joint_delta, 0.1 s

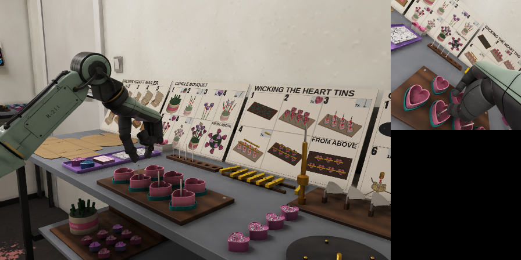R joints 10 -9 141 6 -91 -7, 468 -24 104, 7 0 -100, 100 0 7, 9, tips 19 36 148, 21 76 150, 8 52 89, -13 49 79. Torso joints 670. Base. Camera -26 -736 329, 68 71 -19, 72 -70 0

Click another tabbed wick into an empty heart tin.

R465549456477495527499t500500500i500500500m500500500r500500500 B500500500
